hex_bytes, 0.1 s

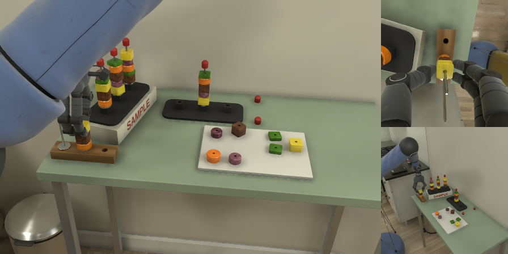R -271 574 868, -1 100 -3, -11 -3 -99, 29, tips 0 -26 176, 15 25 178, -15 26 178. Base. Camera 674, 1 56 83, 100 -1 0

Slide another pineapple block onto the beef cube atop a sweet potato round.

800800800800800800CDD8007E480180081C800800827800800800800
